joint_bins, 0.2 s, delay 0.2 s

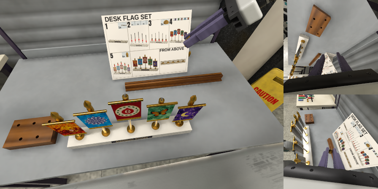R joints 114 70 -103 105 -58 63 -35, 491 -225 300, 27 58 -77, 91 -42 1, 17. L joints 85 93 -77 97 123 -69 -51, 462 411 263, 42 -53 -74, 78 62 0, 51. Torso joints 347. Base. Head -10 55. Camera 141 -12 545, 56 -10 -82, -17 -99 0

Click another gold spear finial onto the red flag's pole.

133 111 128 131 143 129 120 0 128 128 128 128 128 128 128 101 128 128 128 128 128 128
